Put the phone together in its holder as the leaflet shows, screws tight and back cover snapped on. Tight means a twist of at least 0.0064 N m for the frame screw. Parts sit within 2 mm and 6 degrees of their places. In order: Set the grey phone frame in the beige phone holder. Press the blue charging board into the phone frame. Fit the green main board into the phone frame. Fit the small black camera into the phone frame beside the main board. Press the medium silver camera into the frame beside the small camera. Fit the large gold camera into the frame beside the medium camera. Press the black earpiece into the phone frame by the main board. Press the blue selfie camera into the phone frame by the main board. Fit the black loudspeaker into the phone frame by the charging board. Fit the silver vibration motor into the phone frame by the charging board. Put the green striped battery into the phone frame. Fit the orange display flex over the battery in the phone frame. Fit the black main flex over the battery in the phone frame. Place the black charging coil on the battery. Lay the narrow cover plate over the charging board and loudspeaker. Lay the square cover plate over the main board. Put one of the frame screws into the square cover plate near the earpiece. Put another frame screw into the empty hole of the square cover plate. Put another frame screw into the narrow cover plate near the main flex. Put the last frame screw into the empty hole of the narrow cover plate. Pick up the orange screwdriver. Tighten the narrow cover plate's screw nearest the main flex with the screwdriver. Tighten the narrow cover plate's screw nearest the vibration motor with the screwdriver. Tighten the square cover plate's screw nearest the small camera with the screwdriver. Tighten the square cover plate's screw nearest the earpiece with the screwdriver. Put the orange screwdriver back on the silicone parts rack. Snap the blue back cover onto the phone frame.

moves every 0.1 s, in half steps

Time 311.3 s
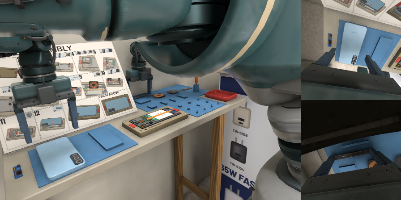C518 R484566465493599508579501561108e560503441 L440552355498600501579500561092e437491279

R500494500
R500492500
R501494498
R501496498
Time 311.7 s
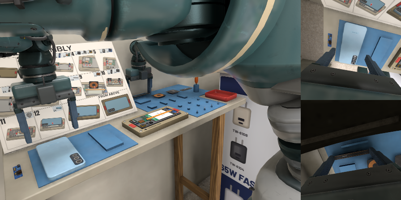C518 R484564465493599508579501561108e560502442 L440552355498600501579500561092e437491279

R501496498
R501496498
R502496497
R506492492
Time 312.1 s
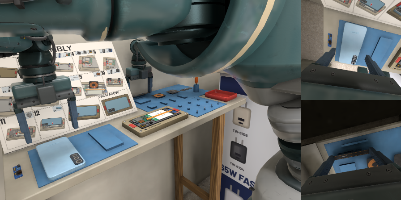C518 R485564464493599508579501561108e560502442 L440552355498600501579500561092e437491279

R511488486
R513486482
R515486484
R518490476
